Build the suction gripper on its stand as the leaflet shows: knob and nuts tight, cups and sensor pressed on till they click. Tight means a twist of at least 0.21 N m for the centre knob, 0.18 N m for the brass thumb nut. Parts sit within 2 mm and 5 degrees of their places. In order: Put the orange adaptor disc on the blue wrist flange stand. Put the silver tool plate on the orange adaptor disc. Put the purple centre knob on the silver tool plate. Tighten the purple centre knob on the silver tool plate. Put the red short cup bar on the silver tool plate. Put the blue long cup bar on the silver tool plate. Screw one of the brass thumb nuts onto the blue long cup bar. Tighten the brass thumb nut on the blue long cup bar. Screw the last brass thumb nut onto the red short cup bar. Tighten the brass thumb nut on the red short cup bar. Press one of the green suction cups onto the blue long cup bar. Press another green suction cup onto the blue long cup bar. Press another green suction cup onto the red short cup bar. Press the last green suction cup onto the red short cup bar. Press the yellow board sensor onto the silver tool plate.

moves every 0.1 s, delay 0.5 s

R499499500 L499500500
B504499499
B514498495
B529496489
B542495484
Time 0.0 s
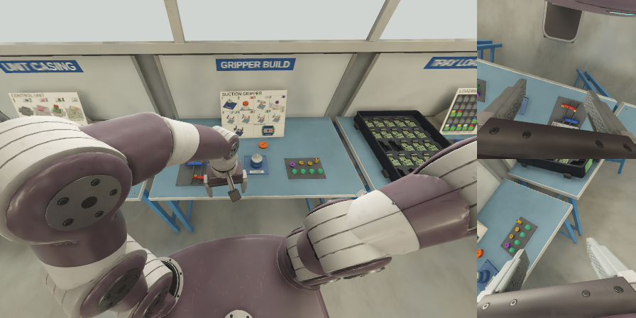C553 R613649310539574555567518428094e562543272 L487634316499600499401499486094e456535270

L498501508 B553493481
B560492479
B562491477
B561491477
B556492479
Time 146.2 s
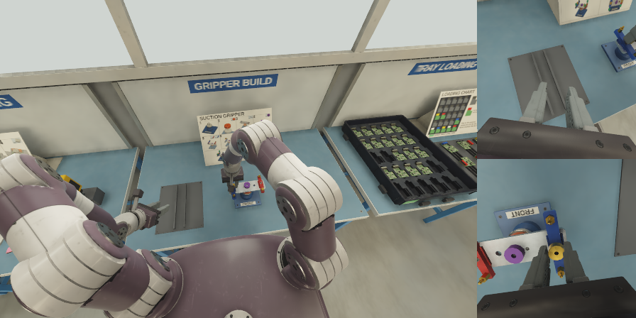C553 R491696354499600501400499495025e509579320 L420677322524575562593500464032e409564283

R501500499499557501500
R501500499499556501500
R502500499499556501500
R502500499499557500500
R502500498499557500500
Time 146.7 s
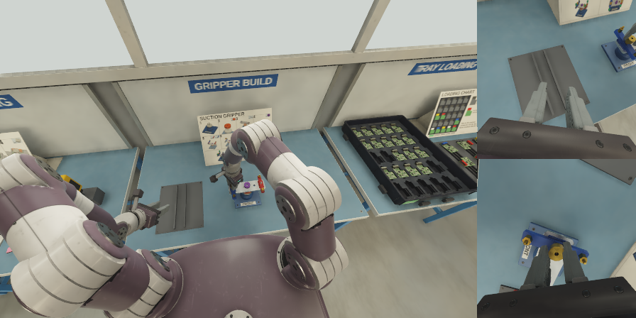C553 R491696354499600500444500583023e509579321 L420677322524575562593500464032e409564283

R502500498499553500500
R501500498499534501500
hold
R501499498499502500500
hold
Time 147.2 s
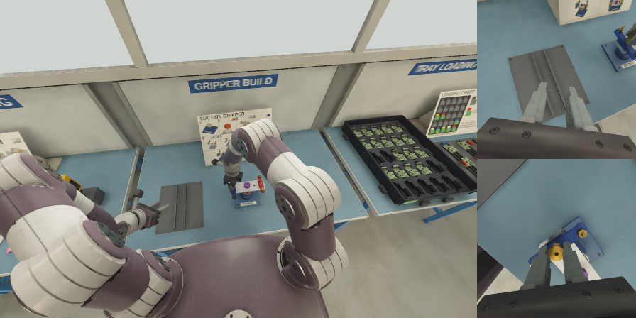C553 R491696355499600501541500591023e509579321 L420677322524575562593500464032e409565283

hold
R501499498500498500510
R501499498500494500508
R501499499500475500500
R501500499500455500500
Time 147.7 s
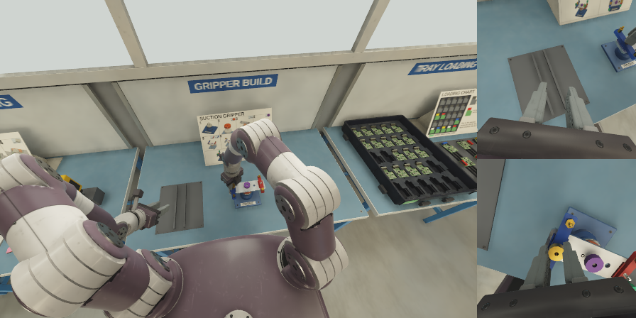C553 R491696355499600501574500567023e509579321 L420677322524575562593500464032e409564283

R501500500501445500500e502502499
R501499500501444500500 Le498500502
R501498499501443500500
R501499499501443500500
R501500499501443500500
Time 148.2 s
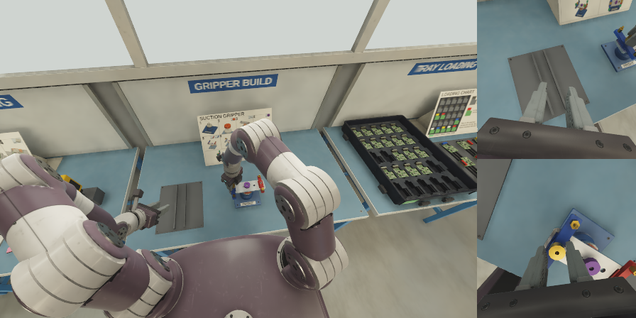C553 R491696355499600500556500583031e509579321 L420677322524575562593500464032e409564283

R501499499501444500500
R501499499501443500500
R501500499501443499500
R501499499501443499500
R501499499501444500500
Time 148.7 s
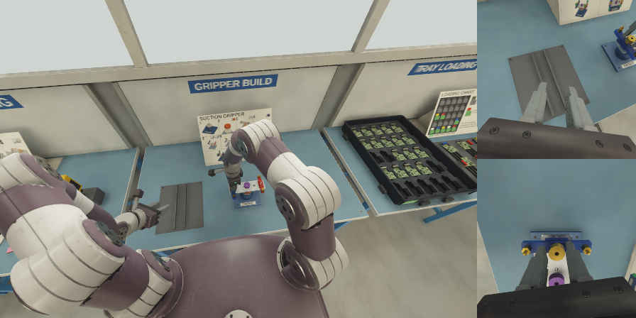C553 R491696355499600500458499591031e509579321 L420677322524575562593500464032e408565284

R501499499501444500500
R502499499501443500500
R501499499501443499500
R501499499501443499500
R501500499501443500500
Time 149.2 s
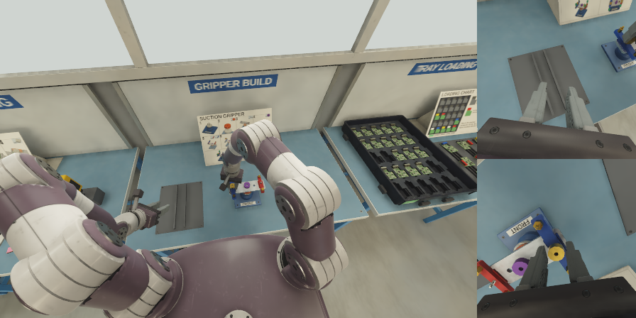C553 R491696355499600500401499511031e509579321 L420677322524575562593500464032e408565284

R501499499501443500500
R501499499501444500500
R501499499502444500500
R501500500502443500500e501502498
R501499499501443499500
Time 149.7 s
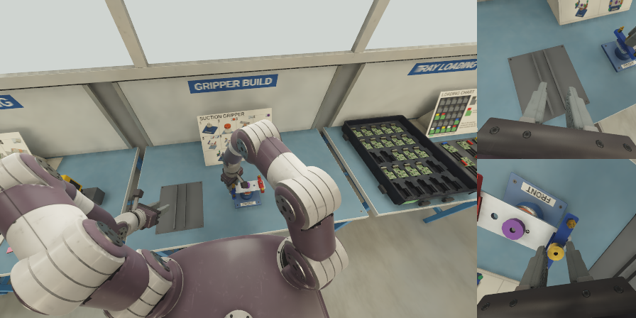C553 R491696354499600500439499421031e509579321 L420677322524575562593500464032e408565284

R501499499501443499500
R501499500501443500500
R501500500501443500500
R501499500501444500500
R501499499501444500500
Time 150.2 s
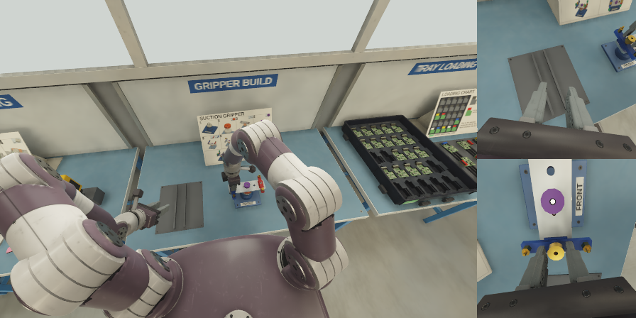C553 R491696354499600500536501407031e509579321 L420677322524575562593500464032e409564283

R501499499501447500500
R501499499501466500500
R501499499501487500500
hold
hold
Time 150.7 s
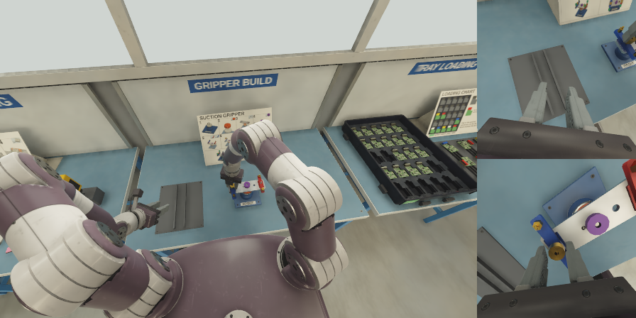C553 R491695355499600500598501482031e509579320 L420676322524575562593500464032e409564283

R501499499500501501469
R501499499500502501500
R501499499500503500500
R501499499500507500500
R501499499499525500500
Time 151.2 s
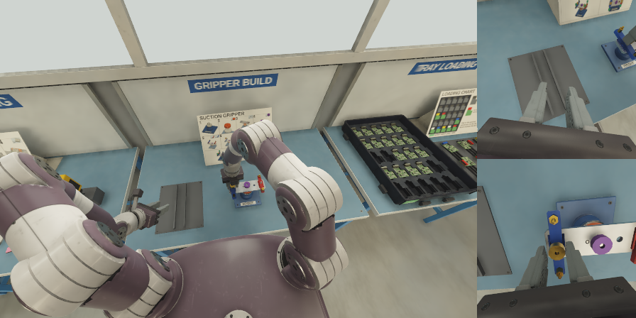C553 R491695355499600500597501523031e509579320 L420676322524575562593500464032e409564283

R501499499499544501500
R501499499499555501500
R501499499499556501500
R501499499499556501500
R501499499499557501500
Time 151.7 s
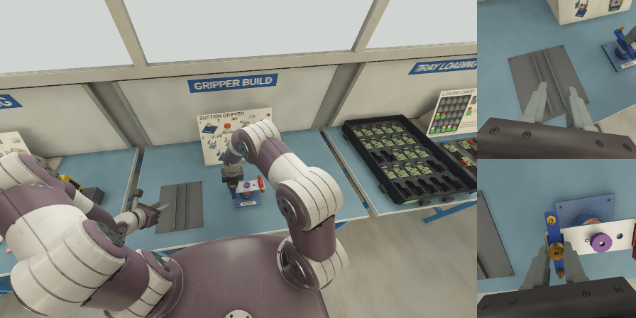C553 R491695354499600500599501514025e509579320 L420676322524575562593500464032e409564283

R501499499499557501500
R501499499499557501500
R501500499499557500500
R501500499498556500500
R501500498498556501500
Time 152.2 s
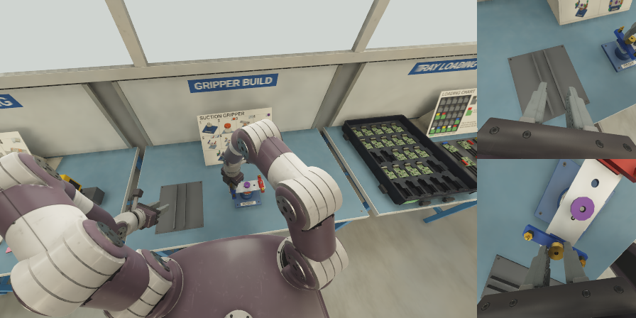C553 R491695355499600500567501426025e509579320 L420676322524575562593500464032e409564283

R501500498499557501500
R501500498499557501500
R501500498498557501500
R501500498498556501500
R501499498498556501500
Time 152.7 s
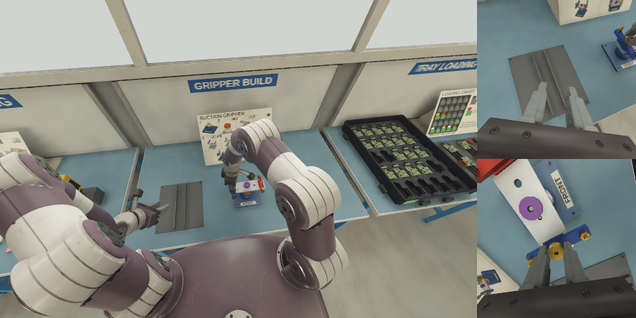C553 R491695355499600500472500404025e509579321 L420676322524575562593500464032e409564283

R501499498499557501500
R501499498499557501500
R501499498499556501500
R501499498499557501500
R501499498499557501500
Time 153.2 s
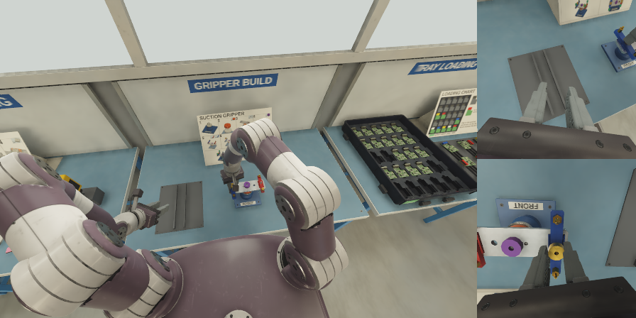C553 R491695355499600501403500474025e509578321 L420676322524575562593500464032e409564283

R501500498499557501500
R501500499499557501500
R501500499499556501500
R501499499499556501500
R501499499499557501500
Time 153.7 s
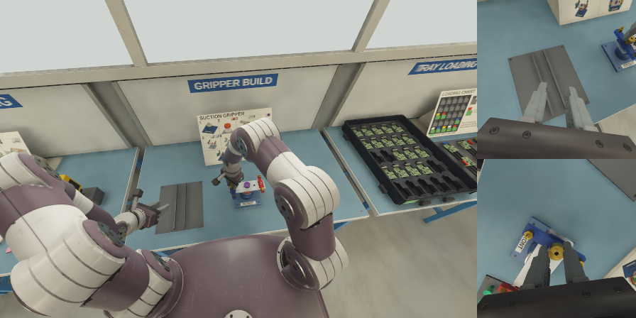C553 R491695354500600500428499569024e509578321 L420676322524575562593500464032e409564283

R501499498499557501500
R501499498499553501500
R501499498499534500500
R501499498499513500500
hold
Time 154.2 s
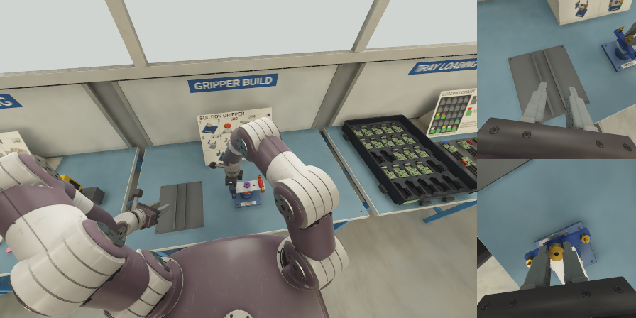C553 R491695355499600500521500598023e509578321 L420676322524575562593500464032e409564283

hold
R501499498499498500510
R501499498499494500508
R501499499500476500500
R501500500501457500500
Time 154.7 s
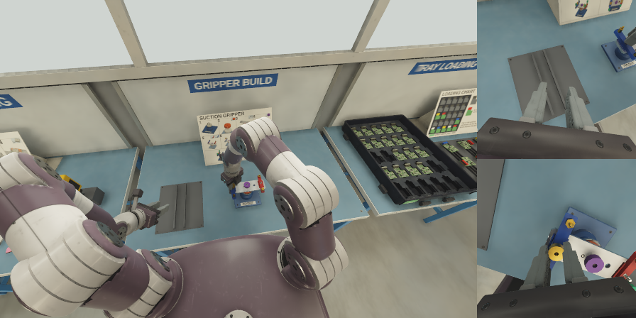C553 R491696355499600501574500568023e508578321 L420676322524575562593500464032e409564283

R501500500501447500500
R501499499501444500500
R501499499501444500500
R501499499501445500500
R501499499501445500500
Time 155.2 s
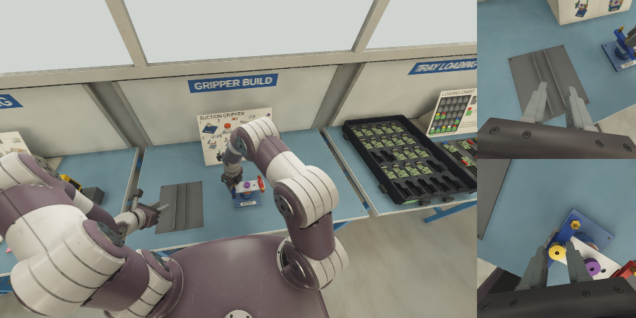C553 R491696354499600500556500583031e508578322 L420676322524575562593500464032e409564283

R501499499501445500500
R501499499501444500500
R501499500501444499500
R501499500501445499500
R501499499501445500500
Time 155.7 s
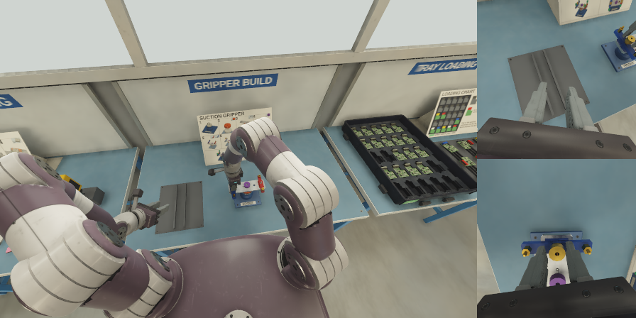C553 R491696354499600500461499592031e508578322 L420676322524575562593500464032e409564283

R501499499501445500500
R501499499501445499500
R501500499501445499500
R501500499501444500500
R501499499501444500500
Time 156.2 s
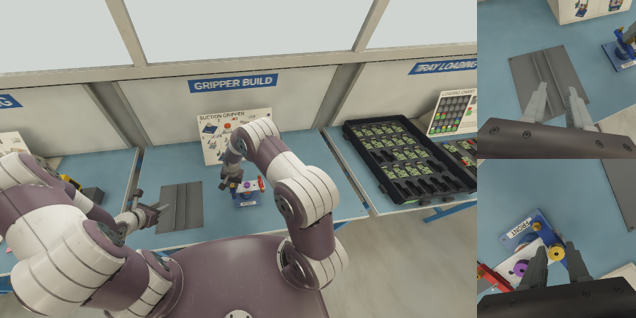C553 R491696355499600500401499517031e509578321 L420676322524575562593500464032e409564283

R501499499501445499500
R501499499501445499500
R501499499501445500500
R501499500501444500500
R501499499501448500500
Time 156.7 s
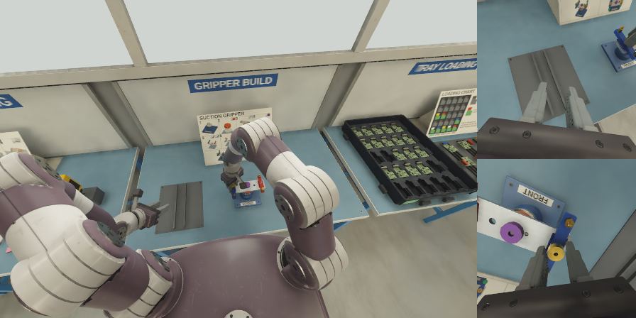C553 R491696354499600500433499426031e509578322 L420676322524575562593500464032e409564283

R501499499501467500500
R502499499501487500500
hold
hold
R501500499500502500469
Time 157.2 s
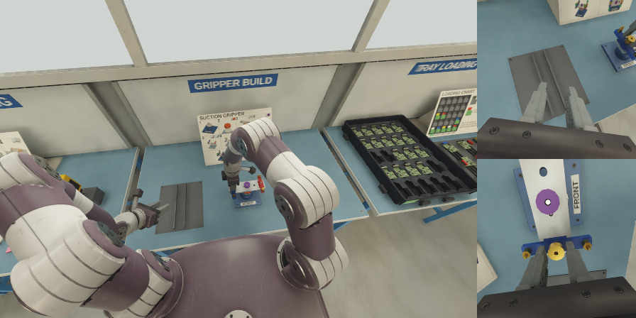C553 R491696355499600500526500404031e509579321 L420676322524575562593500464032e409564283

R500500499500503500500
R501499499500503500500
R501499499500506500500
R501499499499524500500
R501499499499543501500
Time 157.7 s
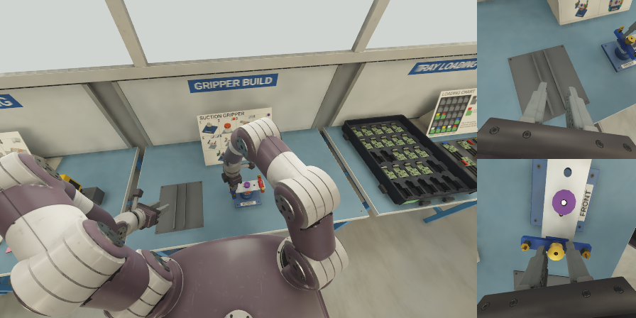C553 R491696355499600500545501411031e509578321 L420676322524575562593500464032e409564283

R501499499499553501500
R501499499499555501500
R501499498498555501500
R501499498498555501500
R501500498498555501500
